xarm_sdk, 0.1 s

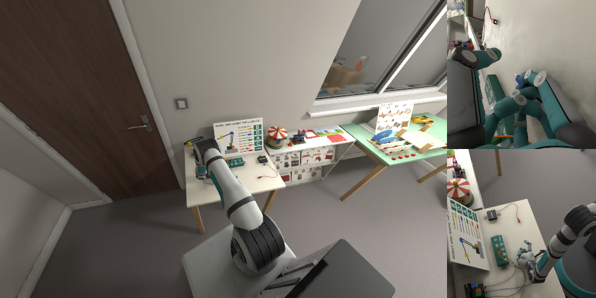R 536 -238 17, -20 -82 -54, 68 28 -68, 46, tips 0 -61 146, 10 -6 147, -12 -18 91, -8 8 147, 14 5 119. Base. Camera 13 144 965, 60 -37 -71, -52 -86 0
arm.set_servo_cartesian([536.3, -238.4, 16.8, -128.3, 29.8, 144.9])
arm.set_gripper_position(249)
arm.move_thumb(0.0, -60.9, 146.4)
arm.move_index(10.4, -5.9, 147.1)
arm.move_middle(-12.3, -17.7, 91.4)
arm.move_ring(-8.0, 7.6, 146.7)
arm.move_little(13.6, 4.8, 118.5)
base.move(0.0, 0.0, 0.0)

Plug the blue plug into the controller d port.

arm.set_servo_cartesian([536.1, -239.7, 24.0, -128.2, 29.9, 144.9])
arm.set_gripper_position(171)
arm.move_thumb(0.0, -61.1, 146.4)
arm.move_index(-1.0, 1.6, 139.5)
arm.move_middle(-12.0, -16.6, 93.7)
arm.move_ring(2.5, -3.0, 137.9)
arm.move_little(15.9, 5.6, 115.2)
